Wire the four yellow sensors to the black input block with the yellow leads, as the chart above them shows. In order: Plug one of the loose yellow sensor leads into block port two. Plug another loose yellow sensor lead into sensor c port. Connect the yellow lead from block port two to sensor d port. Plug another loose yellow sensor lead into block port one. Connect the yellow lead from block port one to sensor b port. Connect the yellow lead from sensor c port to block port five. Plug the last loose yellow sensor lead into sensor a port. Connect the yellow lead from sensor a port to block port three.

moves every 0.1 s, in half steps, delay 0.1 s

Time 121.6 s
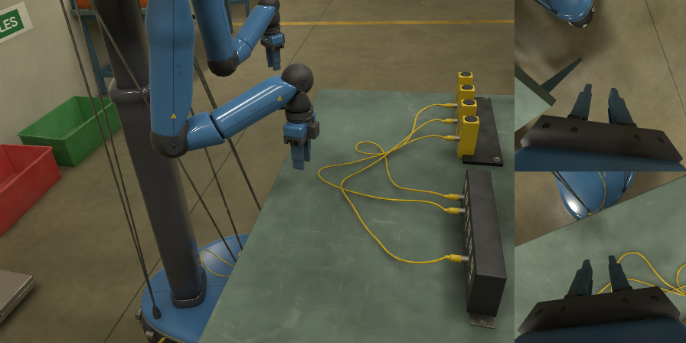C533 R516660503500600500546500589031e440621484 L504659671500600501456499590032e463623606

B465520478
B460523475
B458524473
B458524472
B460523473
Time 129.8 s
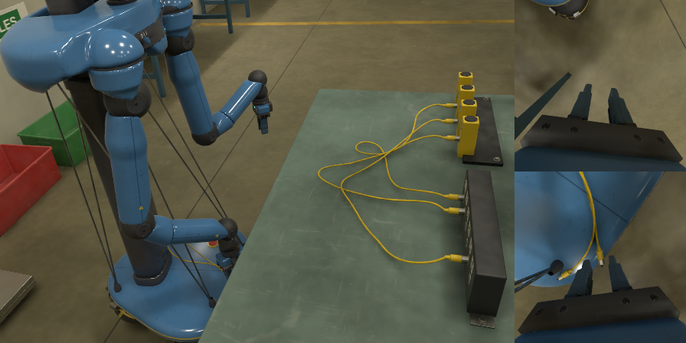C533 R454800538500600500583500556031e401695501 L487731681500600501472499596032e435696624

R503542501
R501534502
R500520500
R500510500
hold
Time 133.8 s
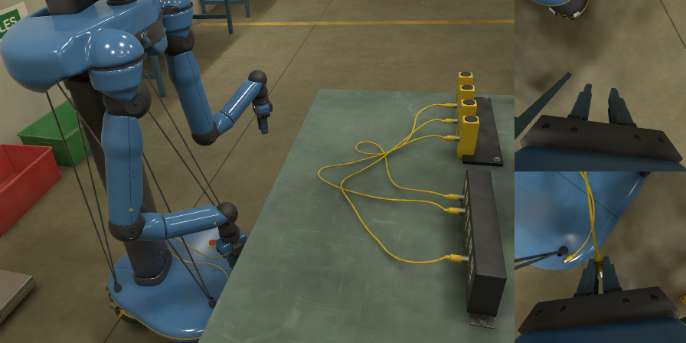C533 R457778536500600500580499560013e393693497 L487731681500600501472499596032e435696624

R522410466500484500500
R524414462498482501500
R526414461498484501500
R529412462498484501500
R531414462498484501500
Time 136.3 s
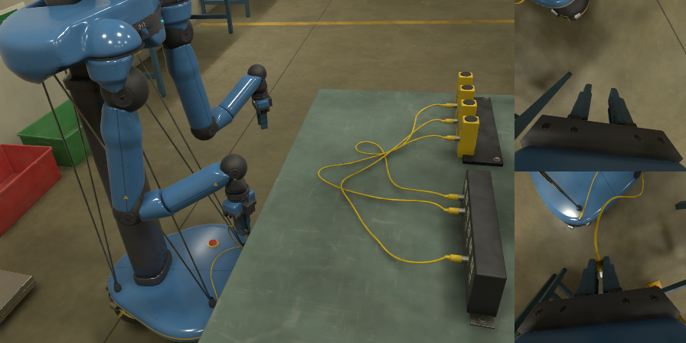C533 R471724516500600500561500579013e394688507 L487724681500600501472499596032e435690624

R500450500e503460501 L498450501e501460502
R500454500e502460499 L500454500e501460502
R500458500e500460500 L500458500e500460500
R500460500e500460500 L500460500e500460500
R500460500e500460500 L500460500e500460500
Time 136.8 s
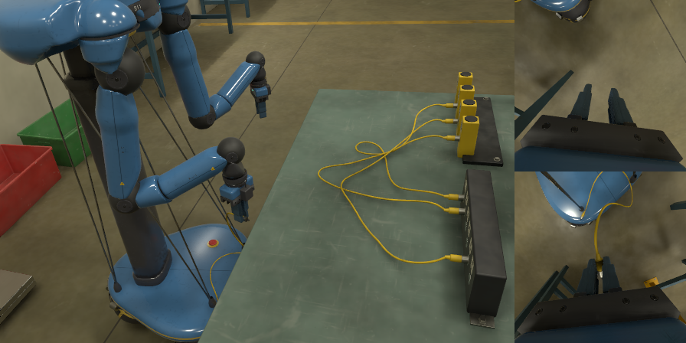C533 R471711516500600500561500579013e395677507 L487711681500600501472499596032e436679624

R500462500e500460500 L500462500e500460500
R500460500e500460500 L500460500e500460500
R500460500e498460501 L500460500e500460500
R500458500e500460500 L500458500e500460500
R500460500e498460501 L500460500e500460500
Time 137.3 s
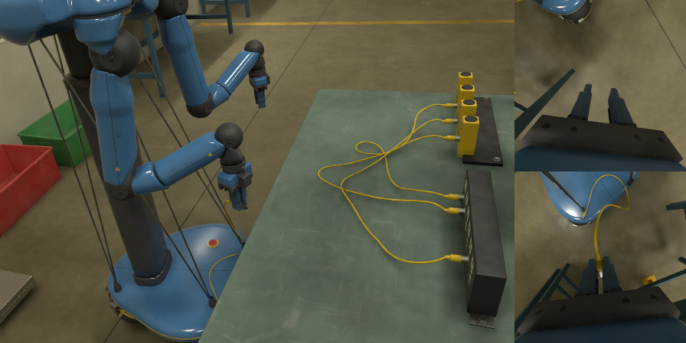C533 R471700516500600500561500579013e395666507 L487700681500600501472499596032e436667624

R500460500e500460500 L500460500e500460500
R500462500e498460501 L500462500e500460500
R500460500e500460500 L500460500e500460500
R500460500e498460501 L500460500e500460500
R500460500e498460501 L500460500e500460500
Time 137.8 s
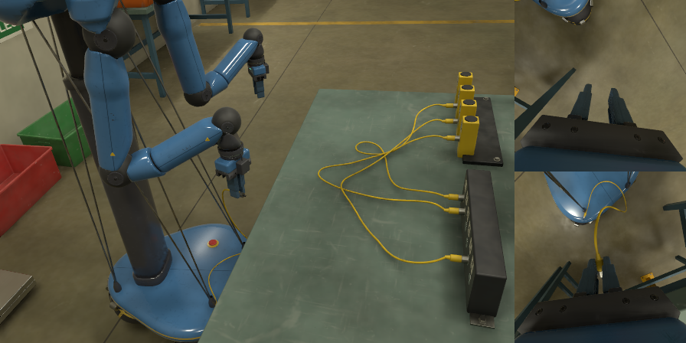C533 R471687516500600500561500579013e395652507 L487688681500600501472499596032e436654624

R500460500e498460501 L500460500e500460500
R500458500e500460500 L500458500e500460500
R500460500e500460500 L500460500e500460500
R500460500e498460501 L500460500e500460500
R500460500e498460501 L499460498e500460500
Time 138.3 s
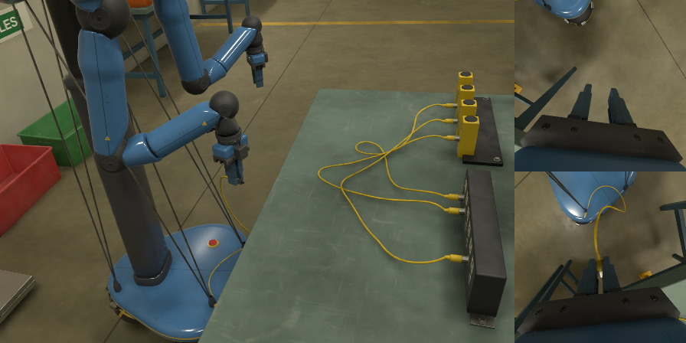C533 R471677516500600500561500579013e395643507 L487678681500600501472499596032e436645624

R500458500e500460500 L500458500e500460500
R500458500e500460500 L500460500e500460500
R500462500e497460499 L500464500e499460498
R500472500e496458500 L500472500e497460497
R500482500e496470500 L500480500e497470497
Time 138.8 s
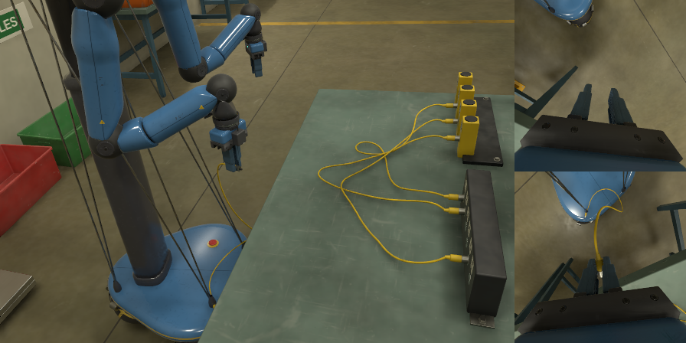C533 R471667516500600500561500579013e395632507 L487667681500600501472499596032e436633624

R500490500e497486499 L500490500e499486498
hold
hold
hold
B500501501
B504504505
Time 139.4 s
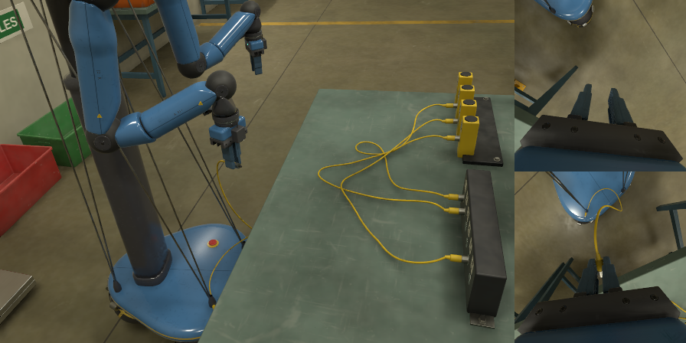C533 R471665516500600500561500579013e394628507 L487665681500600501472499596032e435629624

L498498501 B510508511
R501498502 B516514519
B521520526
B526524531
B530528537
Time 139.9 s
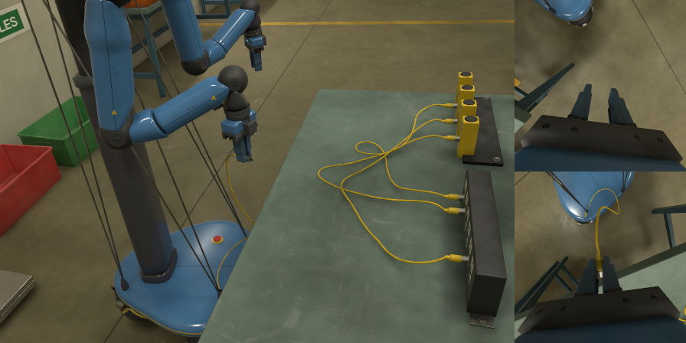C533 R483665527500600500556500583013e410628515 L487665693500600501466499594032e441629634

B533532542
B535535545
B538537548
B539538549
B539539550
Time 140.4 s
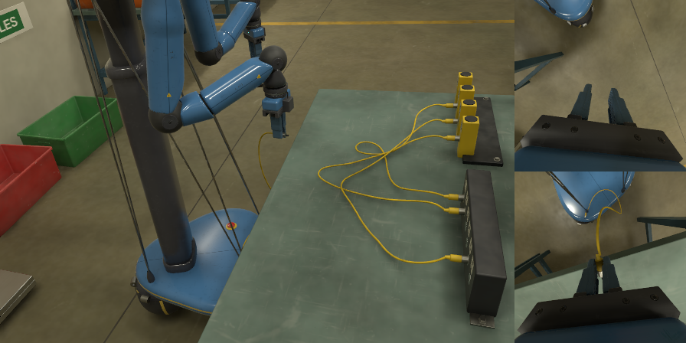C533 R510665559500600500541500591013e441628535 L486665723500600501450499587032e450629658

B539538549
B538536547
B535534545
B532532541
B529528536
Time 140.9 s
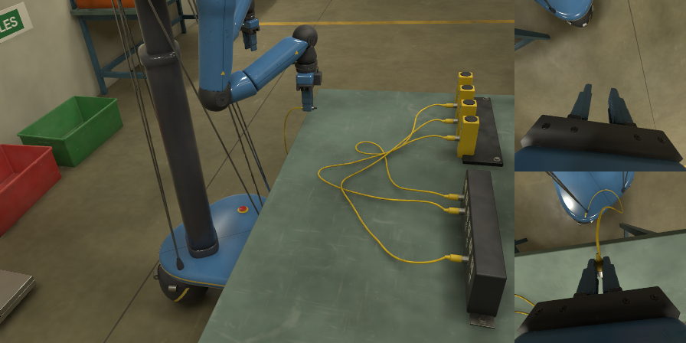C533 R530665594500600500525500597013e463628555 L479665752500600501436499577032e455629678

B525523531
B520518525
B515513518
R498500496502498499500 B509508511
hold
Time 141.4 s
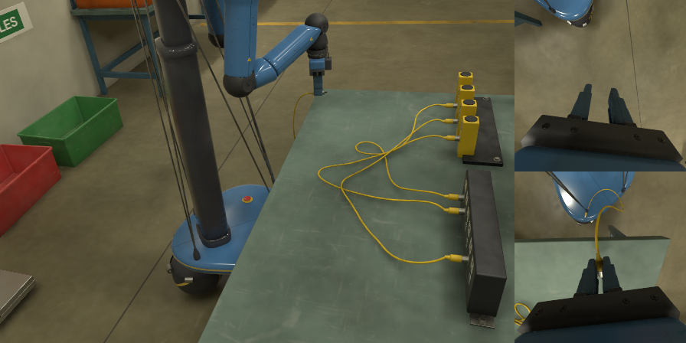C533 R541665620500600500513500599013e479628574 L472666771500600501428499569032e456629695

R498498496
hold
hold
hold
hold
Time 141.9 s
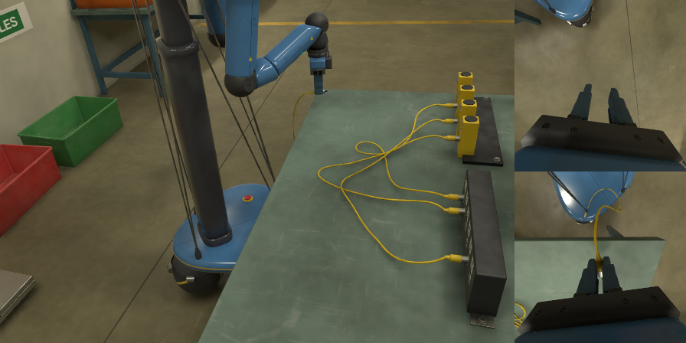C533 R540665619500600501513499599013e479628574 L471665770500600501428499569032e456629695

hold
hold
hold
hold
hold
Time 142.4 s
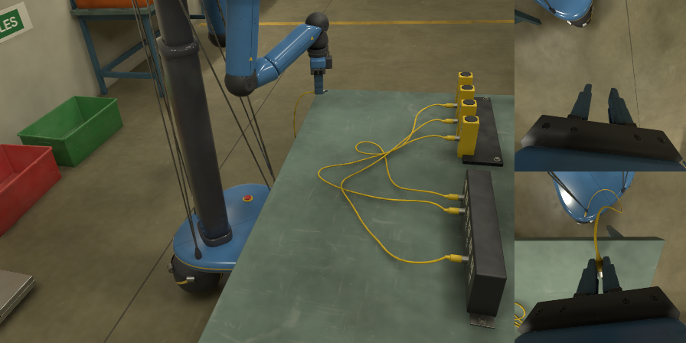C533 R541665620500600500513500599013e479628574 L471665771500600501428499569032e456629695

R503498501
R511488499501500497500
R525478497504500494500
R558480493504502494500
R592486488504504494500
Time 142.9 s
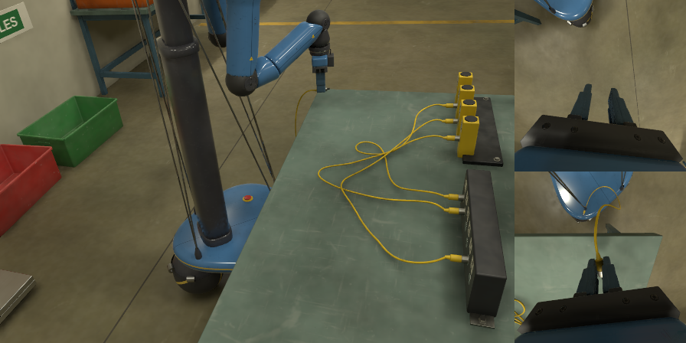C533 R544662620502600502512498599013e480628575 L471665771500600501428499569032e456629695

R619492485502506495500
R634498484498508496500
R636500483497508499500
R633500482496508500500
R629498480496510502500
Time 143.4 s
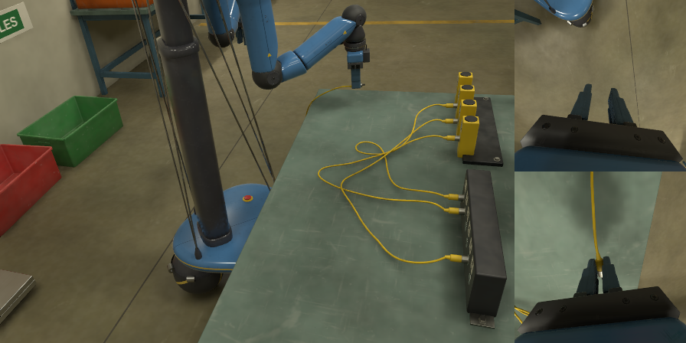C533 R575661615505600503518496598013e502630588 L472665771500600501428499569032e456629695

R627496479497510503500
R628496480498510505500
R628498482497510503500
R628506480498508501500
R620514479500506500500
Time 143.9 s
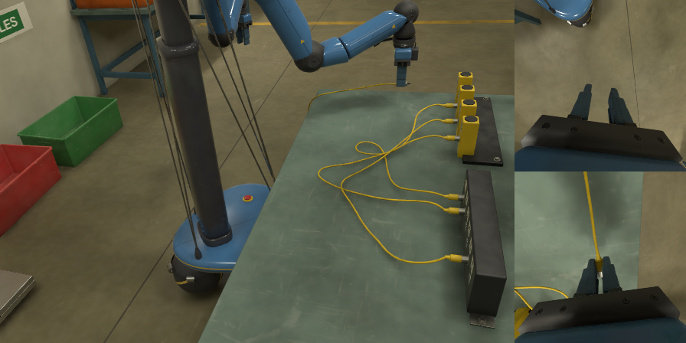C533 R615661609500600500528500596013e541617594 L472665771500600501428499569032e456629695

R600520478499504498500
R578522479499504498500
R552516485
R531506490
R514500496
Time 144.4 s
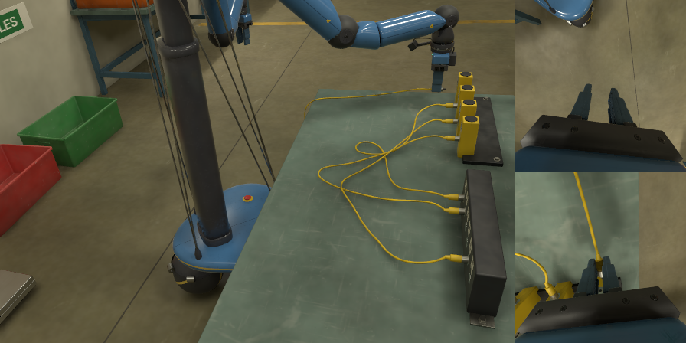C533 R637666604499600500531501595013e558604593 L472665771500600501428499569032e456629695

hold
R500500500
hold
hold
hold
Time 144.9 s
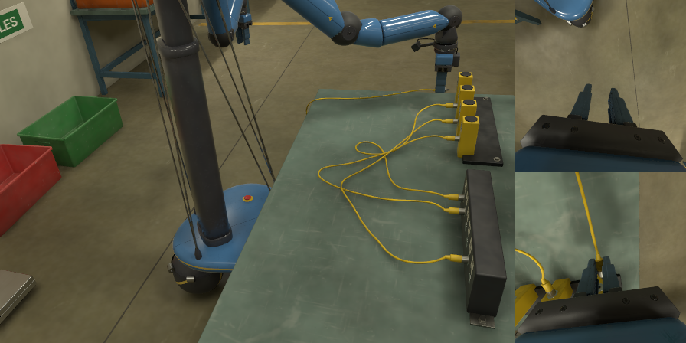C533 R638666603500600500531501595013e558603593 L471665771500600501428499569032e456629695

hold
hold
hold
R502500495
R506500489
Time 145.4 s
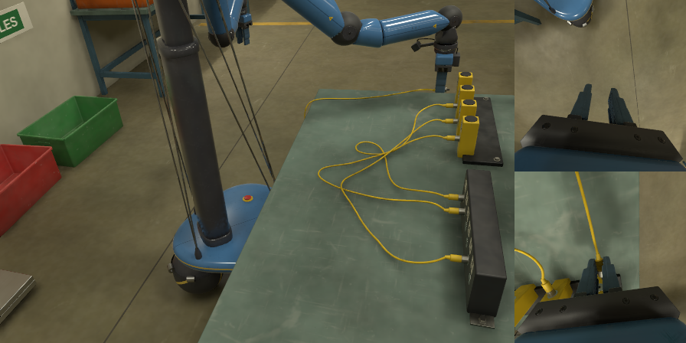C533 R638666603500600500531501595013e558603593 L471665771500600501428499569032e456629695

R507498486
R505498487
R508500490
R514500491
R515498493
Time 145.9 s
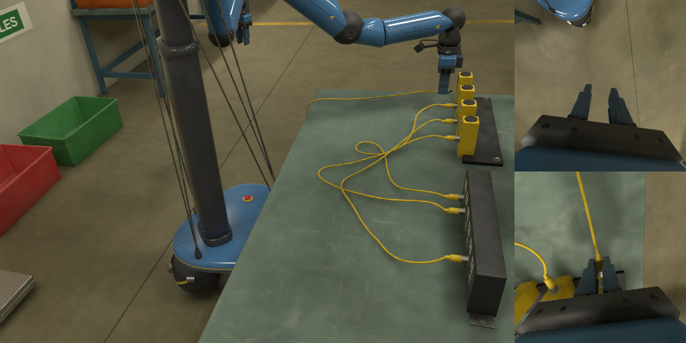C533 R640666600500600500531500595013e561601592 L471665771500600501428499569032e456629695

R513498494
R506500493
R504500494
R501502497
R501504502
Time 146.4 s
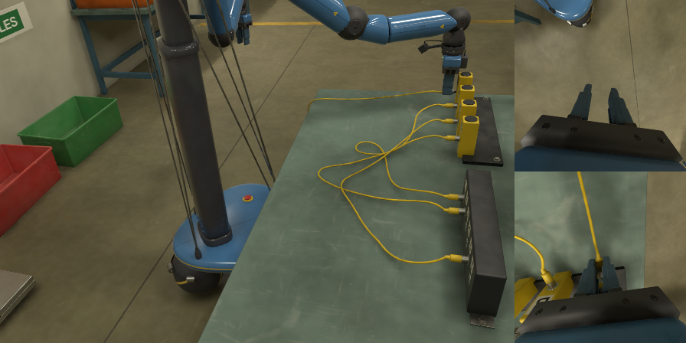C533 R642666599500600500531500595013e563599592 L471665771500600501428499569032e456629695

R503500505
R503496505
R501494502
R501492497
R505494496
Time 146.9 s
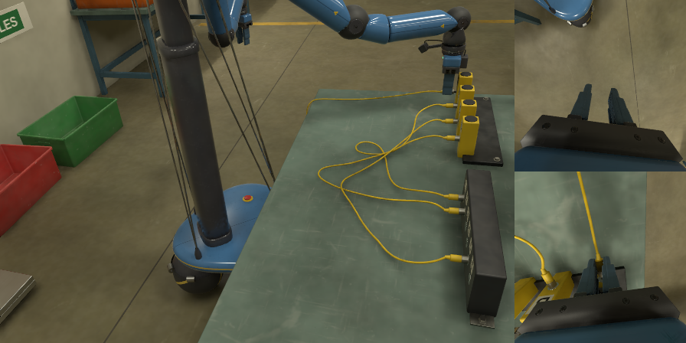C533 R642666599499600500532501595013e563599592 L472665770500600501428499569032e456629695

R509498496
R517498494
R523498494
R525498493
R519498493500500496500
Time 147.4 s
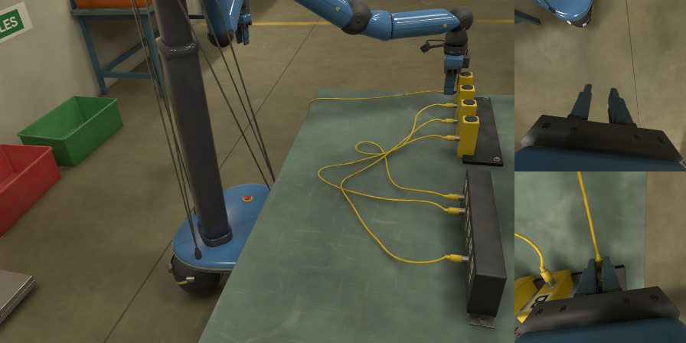C533 R644666598498600500531501595013e567594592 L471665771500600501428499569032e456629695

R505498497
R496498502
R495496503
R494496501
hold
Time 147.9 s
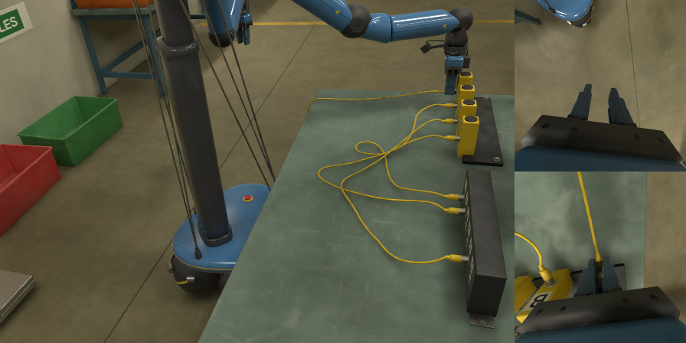C533 R644666598500600500531500595013e564598591 L472665770500600501428499569032e456629695

hold
hold
hold
hold
hold
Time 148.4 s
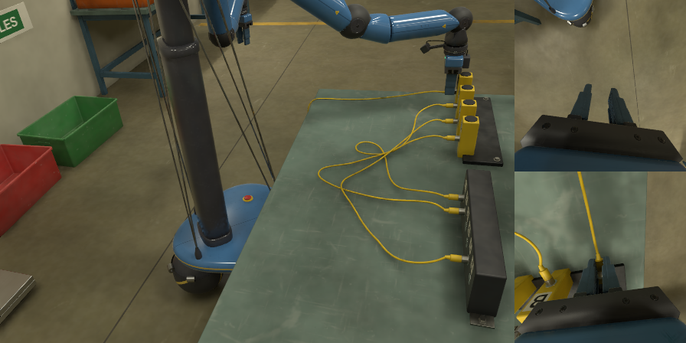C533 R644666598501600500531500595013e564598591 L472665771500600501428499569032e456629695

R495496503500500500524
hold
hold
hold
hold
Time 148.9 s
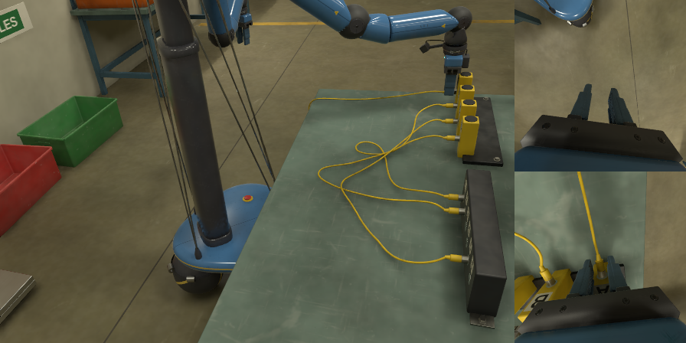C533 R643666599501600500531500595035e563598592 L472665771500600501428499569032e456629695

hold
R499498498
R497484499
R492470502
R471472513
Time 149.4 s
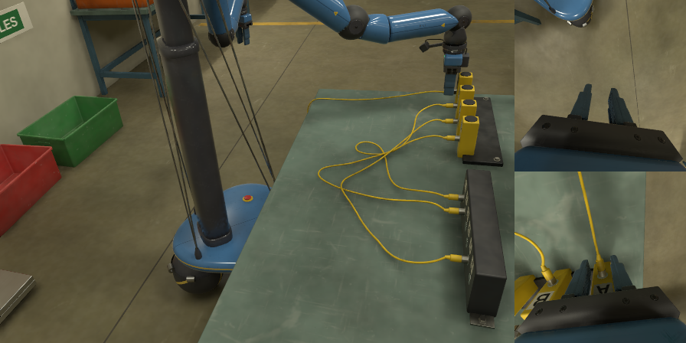C533 R643663599501600500531500595037e562600591 L472665771500600501428499569032e456629695

R446482525501498502500
R417494534501494502500
R393500541500492500500
R378506546498492501500
R373506550500490500500
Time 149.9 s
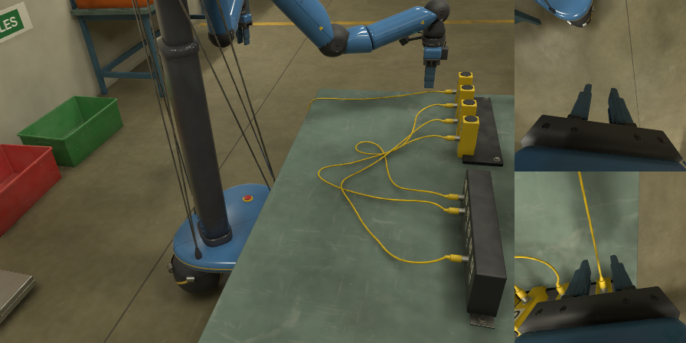C533 R625660606501600500528500596037e547613594 L472665771500600501428499569032e456629695

R375506549501488502500
R383506543501490502500
R402504537502494499500
R421504530502496499500
R446506521501496502500
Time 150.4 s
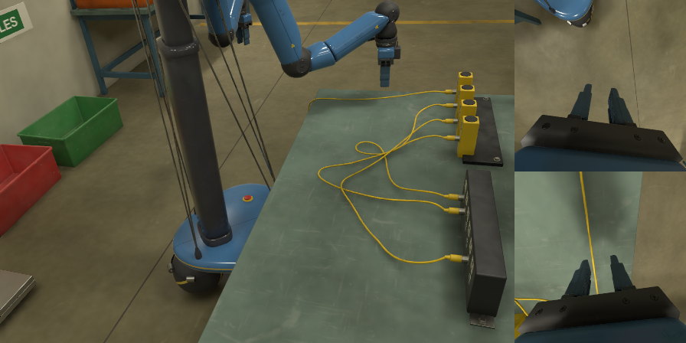C533 R593661618502600500520499598037e520626594 L471665771500600501428499569032e456629695

R468504513
R486502509
hold
R500500500500500500500
hold
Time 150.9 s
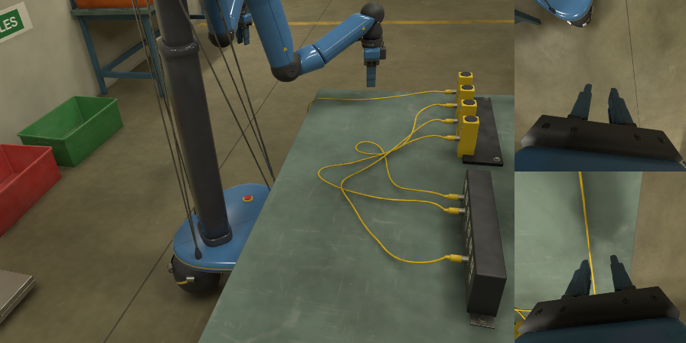C533 R585662622502600501518499598037e514628593 L472665771500600501428499569032e456629695

hold
hold
hold
hold
B498497498
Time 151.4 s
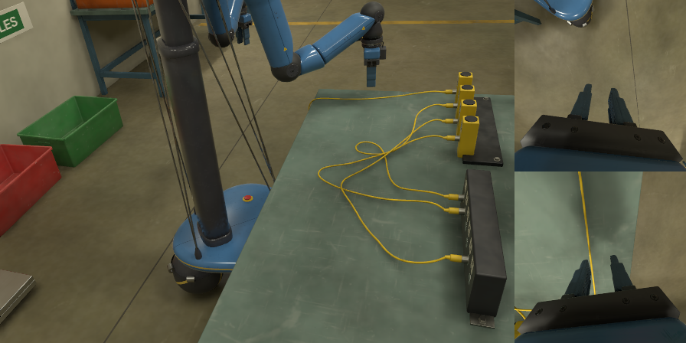C533 R585662622502600501518499598037e513628593 L471665771500600501428499569032e456629695

B495492494
B491485489
B487478484
B482471479
B479466475
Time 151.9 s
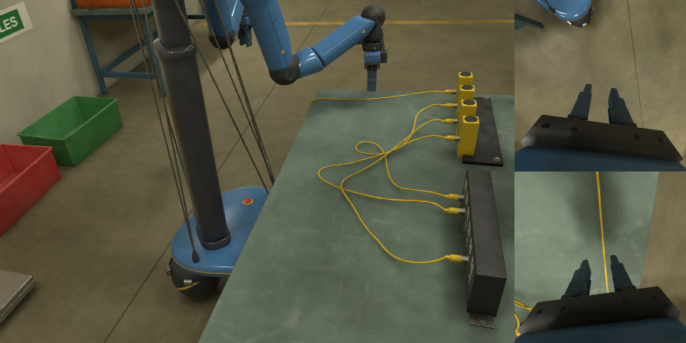C533 R583662608502600500522499598037e510628579 L476666761500600501431499572032e457629684

B477463472
B475460469
B473458467
B472457467
B473457468
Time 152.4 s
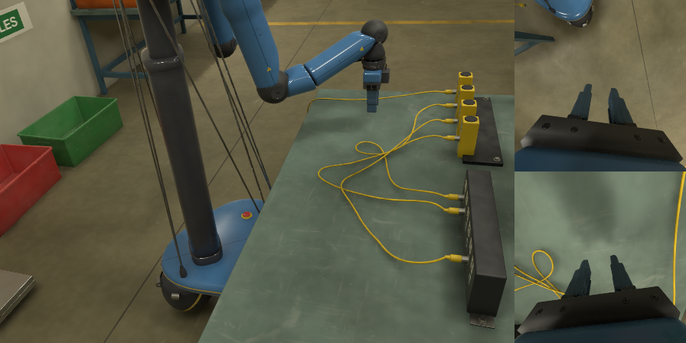C533 R576662571502600500532499595037e501628553 L485665735500600501439499579032e459629663

B474458469
B476461470
B478465473
B481470477
B485476482
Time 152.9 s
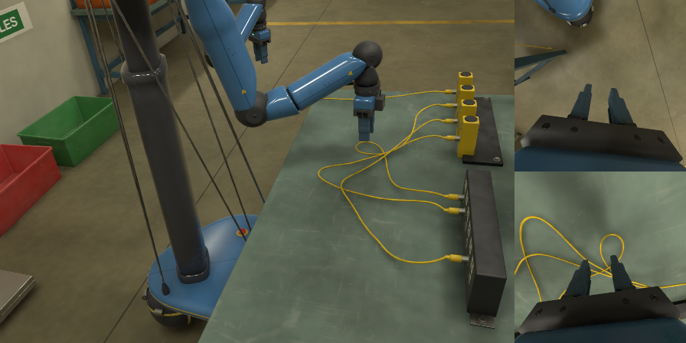C533 R562662528502600501544499590037e484628518 L492665702500600501449499586032e457629632

B490483487
B494490492
B498496496
hold
hold
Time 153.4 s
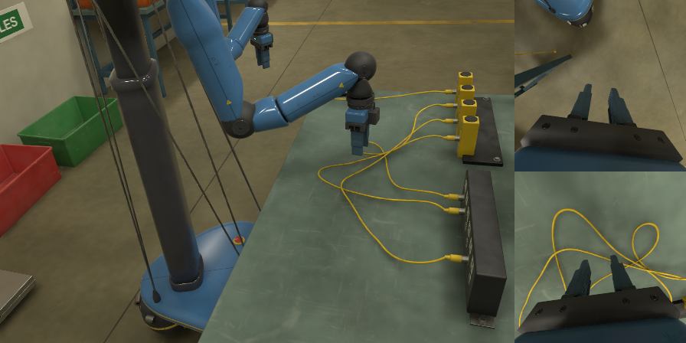C533 R557662517502600500547499588037e480628512 L494665693500600501452499588032e456629626

hold
hold
hold
hold
hold
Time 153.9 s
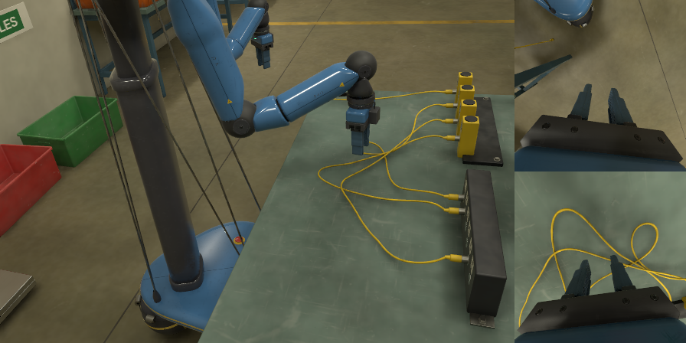C533 R557662517502600500547499588037e480628512 L494665694500600501452499588032e456629626

hold
hold
hold
hold
hold
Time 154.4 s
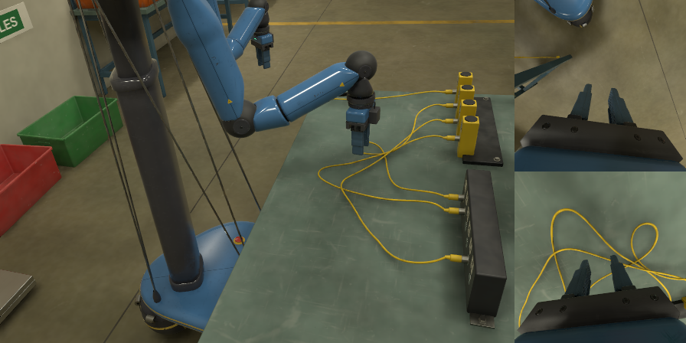C533 R557662517502600500547499588037e480628512 L494665694500600501452499588032e456629627

R497500517
R494500536500498500500
R492502563500496500500
R489504591500496500500
R485504611500494500500
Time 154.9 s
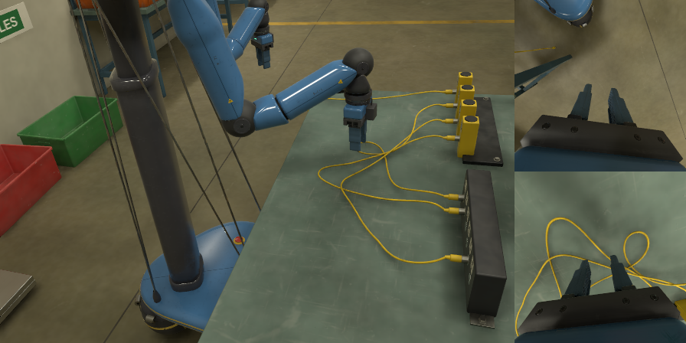C533 R556662525502600500546499589037e480628513 L494665694500600501452499588032e456629627

R481502621501492502500
R481500626501492502500
R484500627501492502500
R483502625503490501500
R483502625502490499500
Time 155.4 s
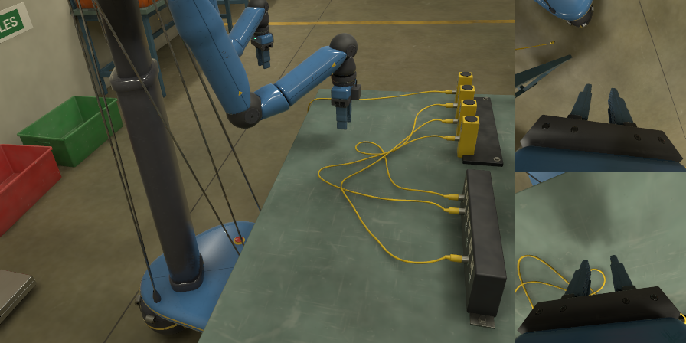C533 R552663559501600499539500592037e483626523 L494665694500600501452499588032e456629626

R483500625502490499500
R482500627501490502500
R480500628501490502500
R480500624503490501500
R484500622503492501500
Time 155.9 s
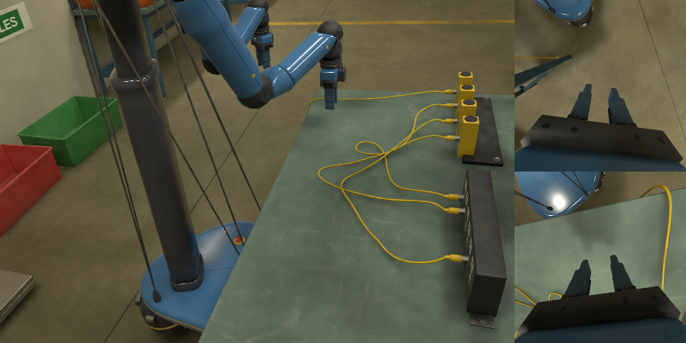C533 R547664594500600499530501595037e490620539 L494665694500600501452499588032e456629626

R489500618502494499500
R499506602502494499500
R509512582
R514510553
R511506533
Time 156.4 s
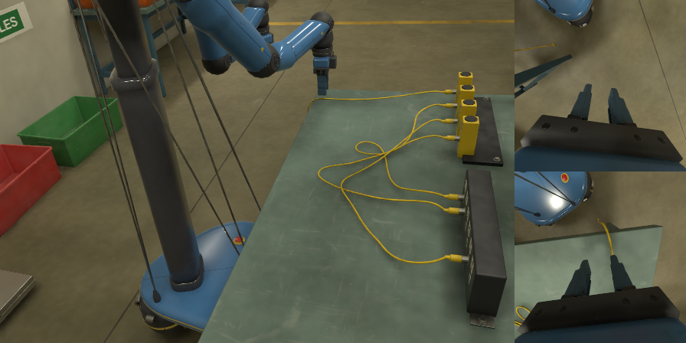C533 R545666623500600499525501597037e497606559 L494665694500600501452499588032e456629626

hold
R503500503
R502500499500498500500
hold
hold
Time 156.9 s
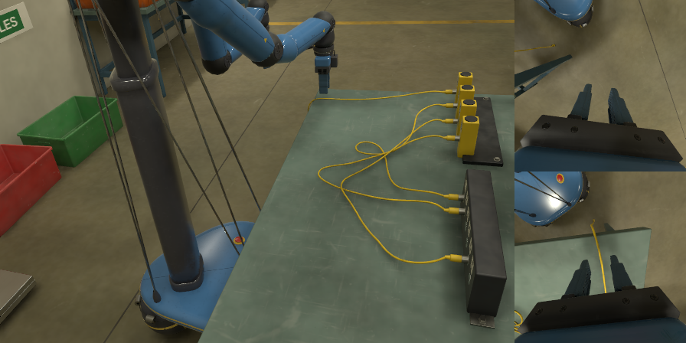C533 R546667627500600500524500597037e499602563 L494665694500600501452499588032e456629626

hold
hold
hold
hold
hold
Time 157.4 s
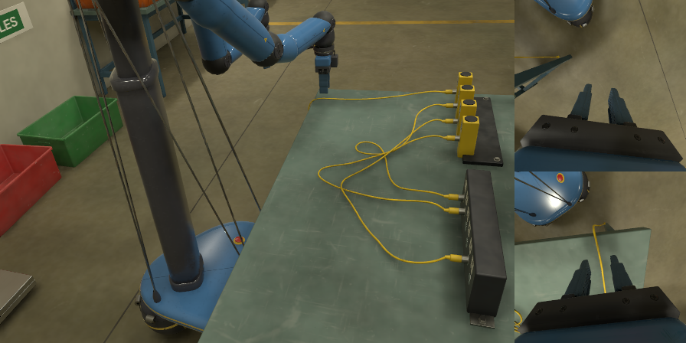C533 R546667627500600500524500597037e499602563 L494665694500600501452499588032e456629627

hold
hold
hold
hold
hold
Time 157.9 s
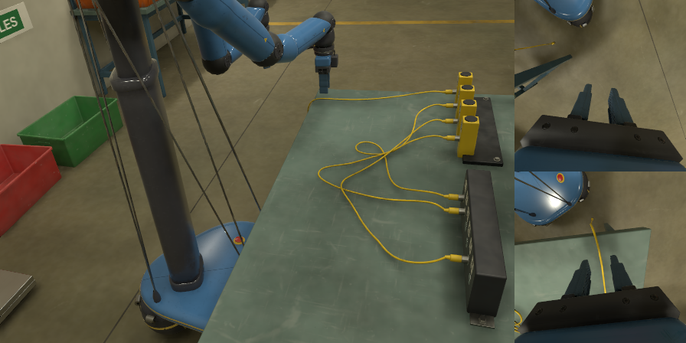C533 R546667627500600500524500597037e499602563 L494665694500600501452499588032e456629627

hold
hold
hold
hold
hold
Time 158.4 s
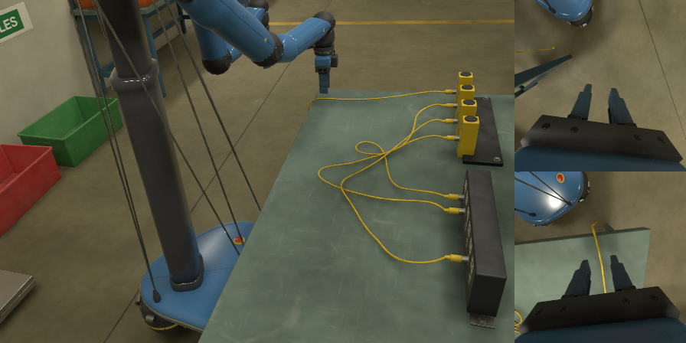C533 R546667627500600500524500597037e499602563 L494665694500600501452499588032e456629627

hold
hold
hold
hold
hold
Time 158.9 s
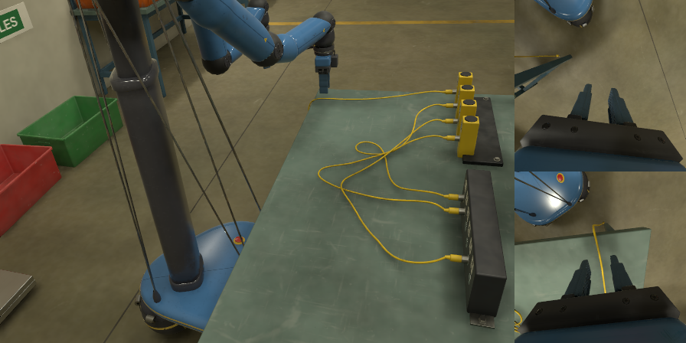C533 R546667627500600500524500597037e499602563 L494665694500600501452499588032e456629627

hold
hold
hold
hold
hold
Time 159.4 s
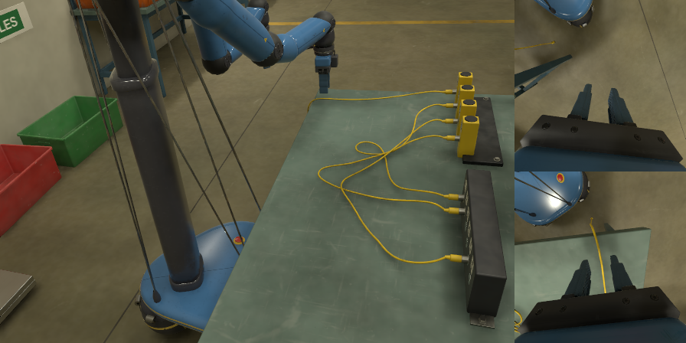C533 R546667627500600500524500597037e499602563 L494665694500600501452499588032e456629627

hold
hold
R499510498
R499524498500502500500
R501536497
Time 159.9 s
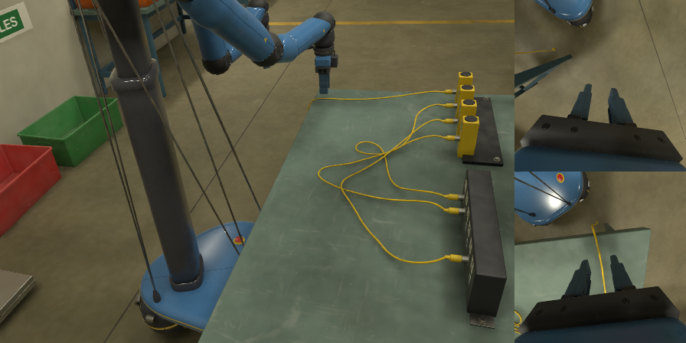C533 R546668627500600500524500597037e499602563 L494665694500600501452499588032e456629627

R501540497
R501532497
R500520500
R500510500
hold
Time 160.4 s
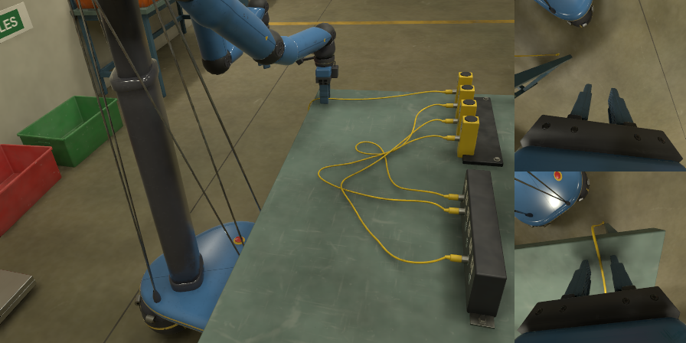C533 R547676627500600500524500597037e500601564 L494665694500600501452499588032e456629627

hold
hold
hold
R500500500500500500474
hold
